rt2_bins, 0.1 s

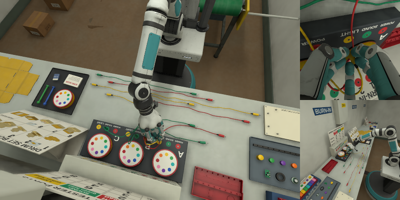R 692 72 90, 50 36 -78, 64 46 62, 17, tips 0 -16 147, 16 -5 147, 10 14 147, -11 13 147, -15 -5 146. Base. Camera 808 116 819, -37 -15 -92, -24 97 -6

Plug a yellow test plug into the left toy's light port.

0 128 128 126 128 128 128 251 128 128 128 128 128 128 128 128 128 128 128 128 128 128 128 128 128 128
